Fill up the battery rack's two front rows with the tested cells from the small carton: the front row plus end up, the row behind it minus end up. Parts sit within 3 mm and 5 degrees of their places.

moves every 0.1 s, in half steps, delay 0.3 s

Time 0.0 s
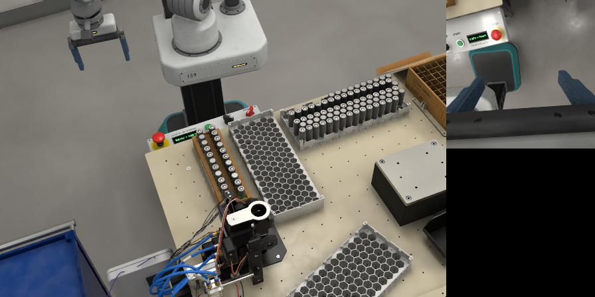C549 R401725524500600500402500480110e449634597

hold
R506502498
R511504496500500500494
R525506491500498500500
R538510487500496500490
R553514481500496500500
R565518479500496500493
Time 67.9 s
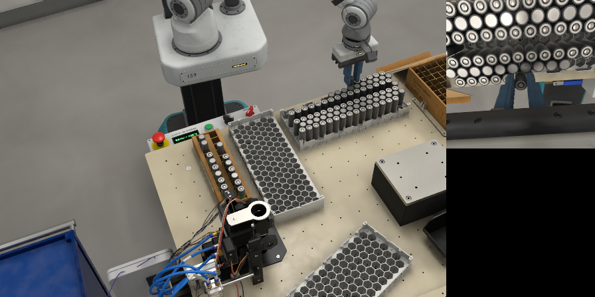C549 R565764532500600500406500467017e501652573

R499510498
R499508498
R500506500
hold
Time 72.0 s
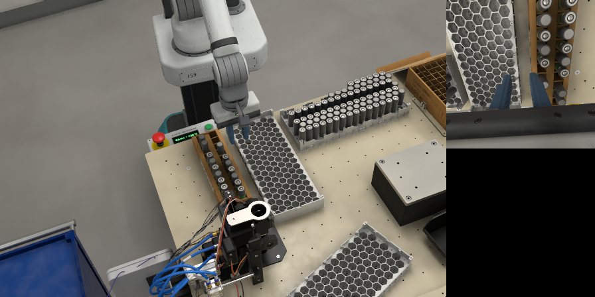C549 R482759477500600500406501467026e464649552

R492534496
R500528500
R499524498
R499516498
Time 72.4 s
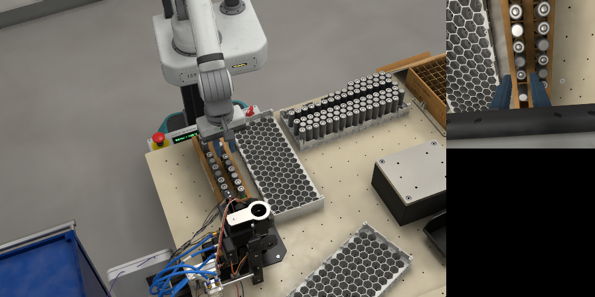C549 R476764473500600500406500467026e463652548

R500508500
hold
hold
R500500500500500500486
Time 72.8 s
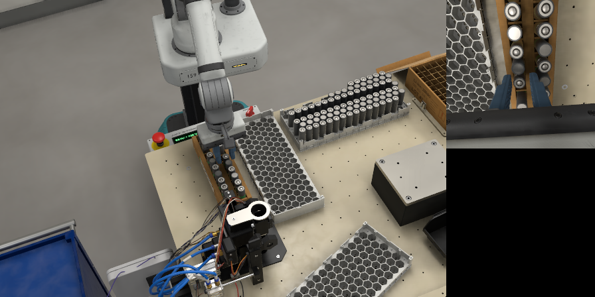C549 R476770473500600500406500467026e464654545

hold
hold
hold
hold
hold
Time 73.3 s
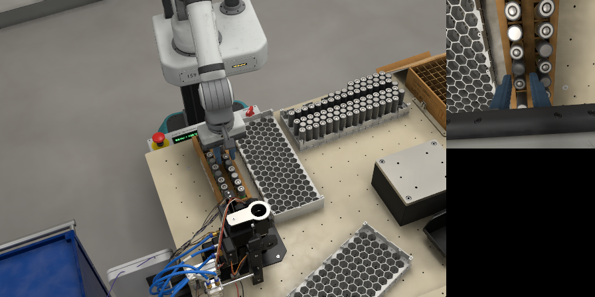C549 R476770473500600500406500467026e464654545

R500500500500500500495
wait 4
R500492500
R500482500
R500466500
R501450502
R501436502
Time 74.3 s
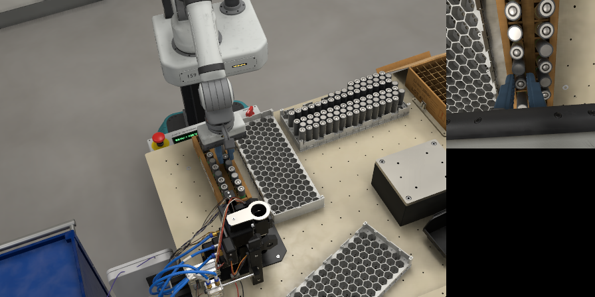C549 R476769473500600500406500467017e464653545

R501428502
R506432504
R516442509
R533458522
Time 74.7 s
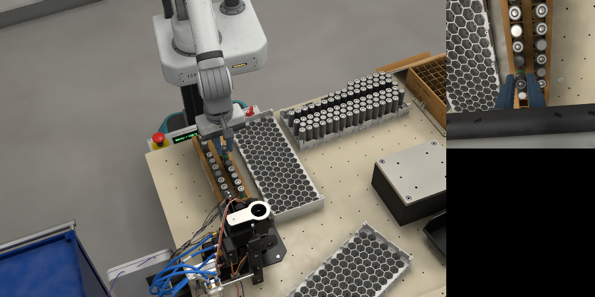C549 R476758473500600500406500467017e462649552

R553472536
R572484549
R585492555
R588498558
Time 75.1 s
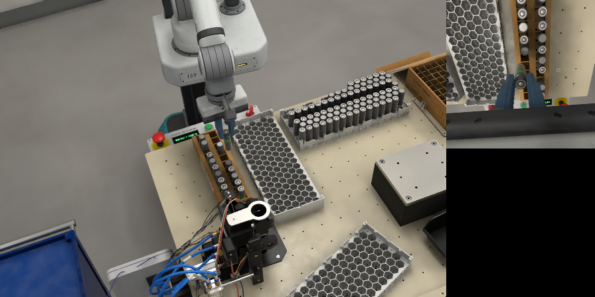C549 R481747477500600500406500467017e464645559

R586500557
R584498557
R583500560
R584504559
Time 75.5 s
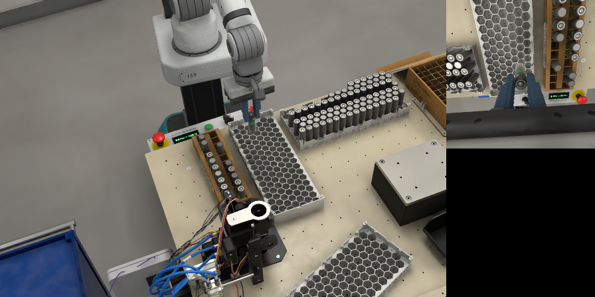C549 R497745487499600500406500467017e468643564

R586504559
R586504559
R584500559
R584498557
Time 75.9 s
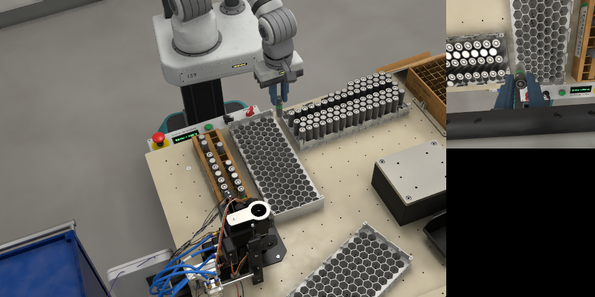C549 R515745500500600500406500467017e474642570

R584496557
R581498556
R576500554
R568504550
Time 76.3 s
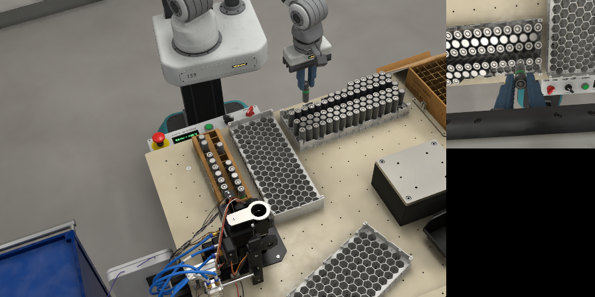C549 R536746514500600500406500467017e482643575

R562506544
R553514536
R545524531
R528534520
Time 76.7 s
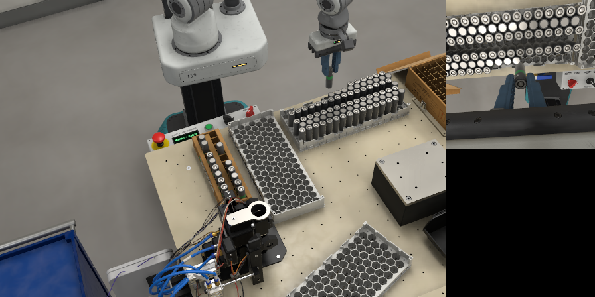C549 R551746525500600500406500467017e488644577

R512540511
R503540503
R502536499
R502530499
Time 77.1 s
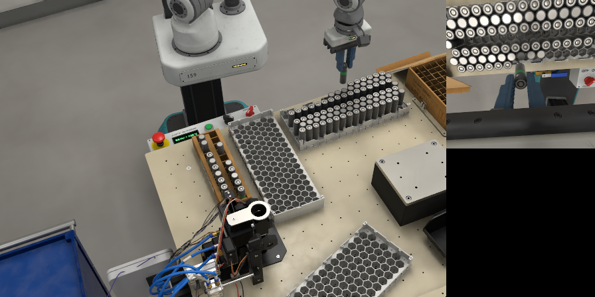C549 R559752531500600500406500467017e494647576

R502522499
R502514499
R502508499
hold
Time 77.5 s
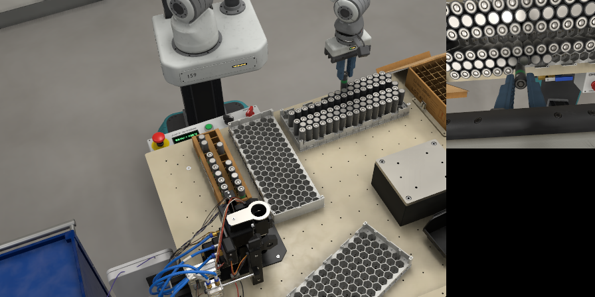C549 R560759531500600500406500467017e497649574

R500500500
hold
hold
hold
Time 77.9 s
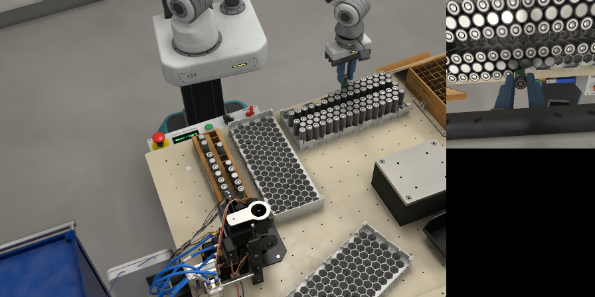C549 R560761531500600500406500467017e497649574

R499502498
R499504498
R499506498
R500510500
R500514500
R500516500
R500516500
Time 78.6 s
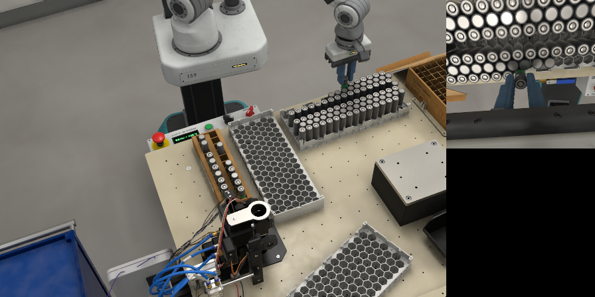C549 R560762531500600500406500467017e498650573

R500512500
R500510500
hold
hold
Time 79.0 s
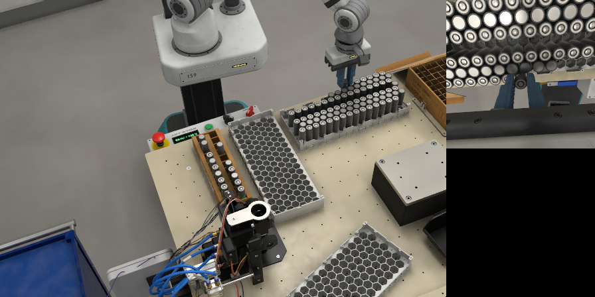C549 R560765531500600500406500467017e499651573

R498504501
R498502501
R498500501
R498498501
R499496503
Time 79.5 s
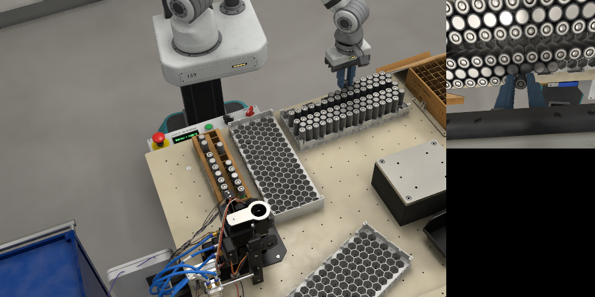C549 R560766531500600500406500467017e499651572

hold
hold
hold
hold
hold
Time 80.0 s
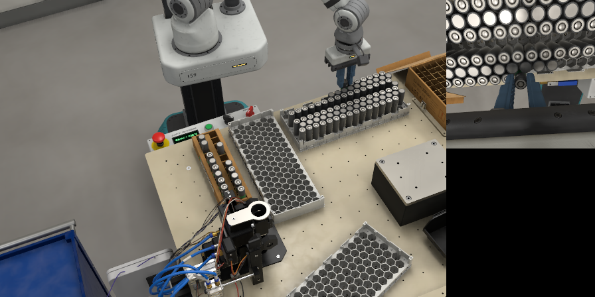C549 R560765531500600500406500467017e499651573

R500502500
R501504502
R501504502
R498504501
R498504501
R498504501
hold
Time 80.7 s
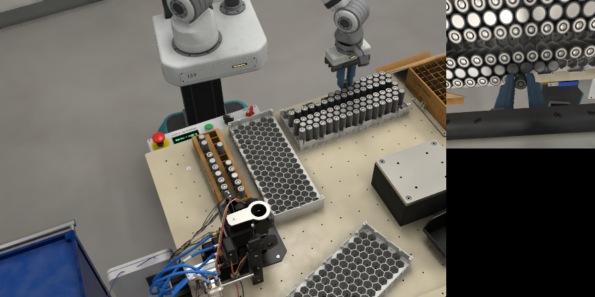C549 R560766531500600500406500467017e499651573

hold
R500500500
hold
R500500500501500502515
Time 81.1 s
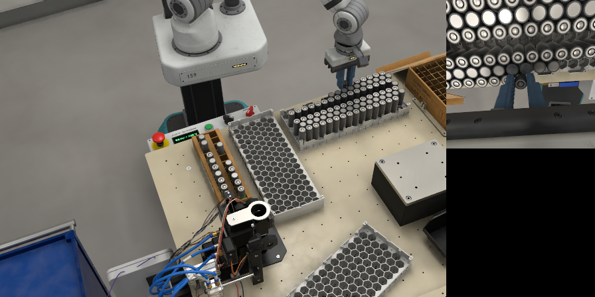C549 R560767531500600500406500467017e500651572

R500500500500500500509
hold
hold
hold
hold
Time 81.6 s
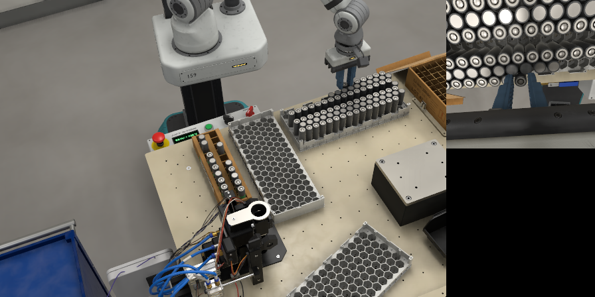C549 R560767531500600500406500467026e500651572

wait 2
R500492500
R499482498
R494468496
R487462492
R467468480
R448478467
